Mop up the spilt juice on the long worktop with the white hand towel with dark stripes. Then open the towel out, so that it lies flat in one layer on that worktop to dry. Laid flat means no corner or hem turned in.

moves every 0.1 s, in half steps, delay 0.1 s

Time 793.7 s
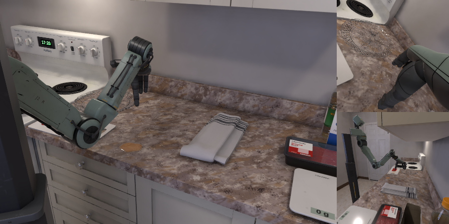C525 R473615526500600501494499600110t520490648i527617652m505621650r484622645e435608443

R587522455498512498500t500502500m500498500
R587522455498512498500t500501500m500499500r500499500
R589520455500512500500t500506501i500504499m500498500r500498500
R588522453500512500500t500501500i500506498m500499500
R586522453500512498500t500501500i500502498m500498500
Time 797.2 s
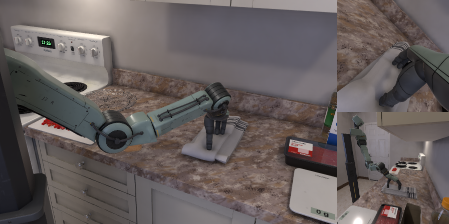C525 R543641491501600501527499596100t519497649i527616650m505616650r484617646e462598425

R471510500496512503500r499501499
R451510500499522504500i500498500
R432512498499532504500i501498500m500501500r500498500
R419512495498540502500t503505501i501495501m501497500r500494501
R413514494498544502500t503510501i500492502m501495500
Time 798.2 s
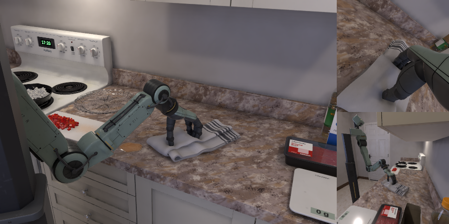C525 R508641489502600501583498556083t517510650i527612651m505614650r483612645e424622420

R413514494499546504500t502495499
R422512496499540504500i500497500m500497500r500495500
R434512498497532505500m500496500r500495500
R445512499497522505500
R451512500498514502500
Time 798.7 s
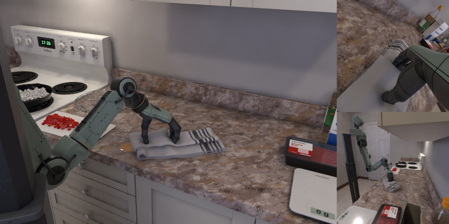C525 R489641489501600501597499526085t517507649i527611650m505611649r484607645e412625418

R453512502498510502500r500497500
R453512502499508504500
R453512502499506504500
R454512497498508502500
R457512491498508502500
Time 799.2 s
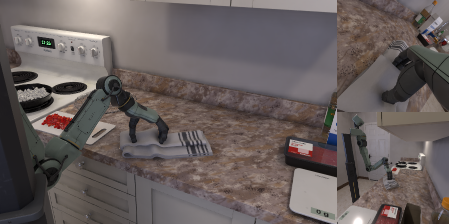C525 R478641489502600501598498518084t518508649i527611650m505611649r484606645e407626416

R464512483499506504500i501497500r500498500
R473512477499504504500m500498501
R480512472498504502500
R489512468498504502500t499498500m500498501r500497500
R499512467496504503500m500498500
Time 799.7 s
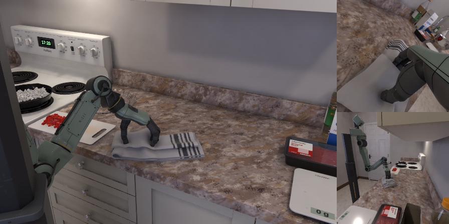C525 R472641484502600501599498514082t522508649i528609650m505609650r484605645e404628411

R512512471496504503500i500498500
R521512475498504502500
R526512476498504502500
R526512478t498502500
R528510486498504502500
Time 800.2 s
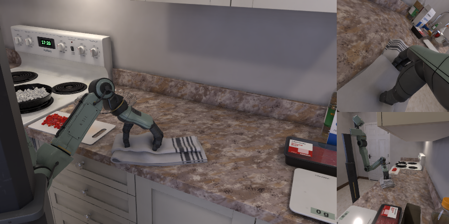C525 R477641478501600500599499511084t521503649i528606650m505607649r484603645e404628410

R530510498
R529512510498504500500
R521512520500504500500
R514510528500504502500
R509510531500504502500
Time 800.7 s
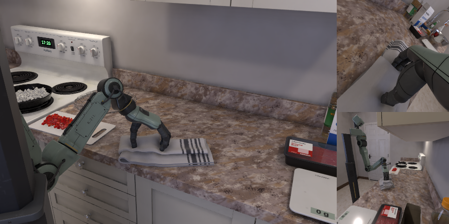C525 R484641480500600500600500507085t517502648i527606650m505606649r484602645e409626414

R496512531
R483510528500502500500
R474510522
R469512519
R466512515501502504500t503500500
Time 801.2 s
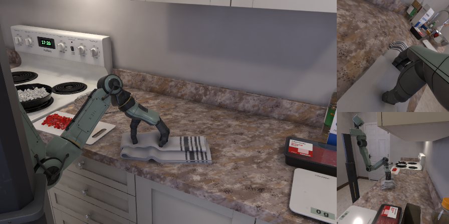C525 R480641487502600500600498505081t517508649i527608650m505608649r484603645e409626418

R466512511m500499500r500498500
R466512503498502502500t503499500i500498500m500498500
R469510490498502502500
R477510480t502498500i500497500r500497500
R488512472501504504500t500498500m500497501
